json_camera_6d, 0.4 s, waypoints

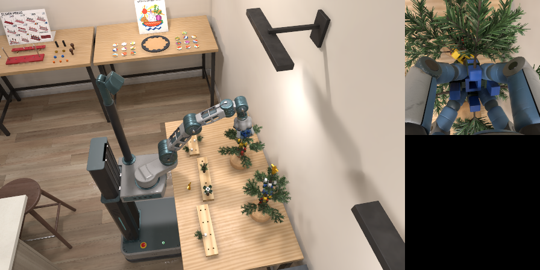R 252 -7 1761, 17 60 78, 81 36 -45, 25, tips 0 -22 157, 22 0 157, 0 23 157, -23 0 157. Base. Camera 1665, -1 -63 -77
{"arm": {"position": [0.252, -0.007, 1.761], "rotation": [0.554, -0.717, 0.423, 0.814, 0.361, -0.454], "gripper": 0.025, "thumb": [0.000, -0.022, 0.157], "index": [0.022, 0.000, 0.157], "middle": [0.000, 0.023, 0.157], "ring": [-0.023, 0.000, 0.157]}, "base": [0.000, 0.000, 0.000]}

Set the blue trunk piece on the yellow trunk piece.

{"arm": {"position": [0.252, -0.004, 1.766], "rotation": [0.552, -0.722, 0.417, 0.815, 0.362, -0.452], "gripper": 0.011, "thumb": [0.000, -0.014, 0.154], "index": [0.010, -0.002, 0.151], "middle": [0.001, 0.013, 0.153], "ring": [-0.013, -0.002, 0.152]}, "base": [0.000, 0.000, 0.000]}
